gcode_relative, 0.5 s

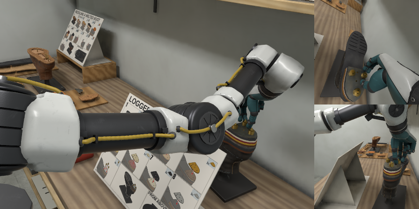R 514 -633 239, 0 0 -100, 98 22 0, 27, tips 15 26 124, 24 68 125, 7 68 125, -10 41 64, -22 40 57. Base. Camera -267 -396 658, 90 4 -44, 7 -100 4

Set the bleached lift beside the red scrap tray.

G91 G1 X-0.7 Y1.2 Z22.4 A0.1 B0.1 C-1.7 S27.3
M100 (ring) 0.1 -1.0 2.0
M100 (little) -0.5 0.1 1.4
